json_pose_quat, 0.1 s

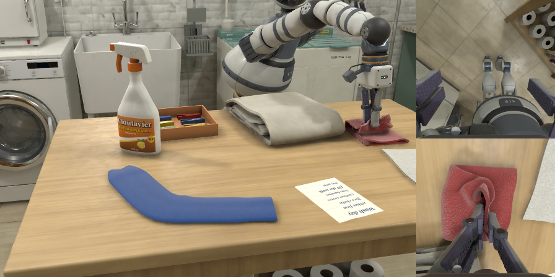R 535 -472 901, 12 -4 -99, 72 -68 12, 5. L 287 102 1062, 0 0 -100, 0 -100 0, 120. Camera 773 -1603 1296, -52 76 -39, 83 56 0
{"right": {"position": [0.535, -0.472, 0.901], "rotation": [0.043, 0.916, 0.397, 0.048], "gripper": 0.005}, "left": {"position": [0.287, 0.102, 1.062], "rotation": [0.000, 1.000, 0.000, 0.000], "gripper": 0.120}}

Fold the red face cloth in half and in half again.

{"right": {"position": [0.540, -0.475, 0.898], "rotation": [0.056, 0.915, 0.396, 0.057], "gripper": 0.001}}
